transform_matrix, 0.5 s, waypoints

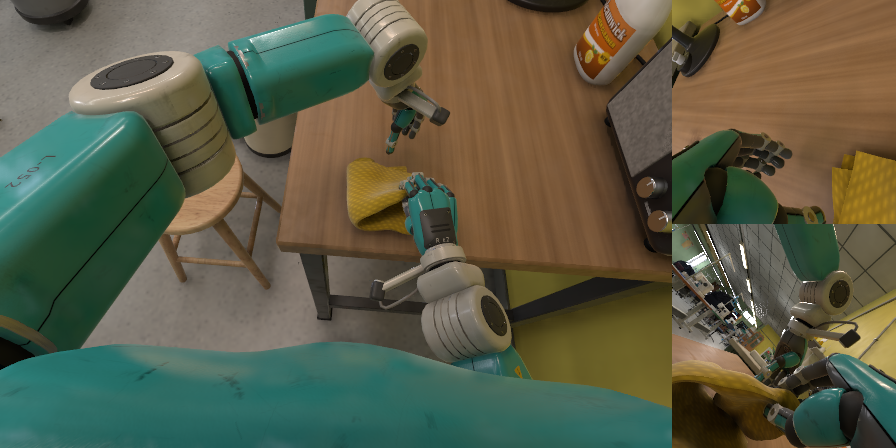R 312 -61 63, 73 22 -65, 64 12 76, 3, tips 8 27 81, 11 40 82, 2 40 82, -8 35 81, -18 36 72. L 404 -59 54, -27 6 -96, -79 56 26, 40, tips 9 -6 83, 14 -56 83, 2 -56 83, -8 -56 80, -18 -58 72. Camera 107 4 415, 41 4 -91, 8 -100 0
right matrix: -0.242 0.641 0.728 0.312 0.969 0.119 0.217 -0.061 0.052 0.758 -0.650 0.063; gripper: 0.003; thumb: 0.008 0.027 0.081; index: 0.011 0.040 0.082; middle: 0.002 0.040 0.082; ring: -0.008 0.035 0.081; little: -0.018 0.036 0.072
left matrix: -0.550 -0.789 -0.273 0.404 -0.829 0.556 0.062 -0.059 0.103 0.261 -0.960 0.054; gripper: 0.040; thumb: 0.009 -0.006 0.083; index: 0.014 -0.056 0.083; middle: 0.002 -0.056 0.083; ring: -0.008 -0.056 0.080; little: -0.018 -0.058 0.072

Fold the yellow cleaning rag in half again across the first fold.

right matrix: -0.218 0.657 0.721 0.308 0.974 0.106 0.198 -0.064 0.054 0.746 -0.664 0.059; gripper: 0.001; thumb: 0.013 0.049 0.068; index: 0.013 0.027 0.077; middle: 0.003 0.033 0.079; ring: -0.008 0.035 0.080
left matrix: -0.550 -0.789 -0.274 0.404 -0.829 0.556 0.063 -0.059 0.102 0.261 -0.960 0.054
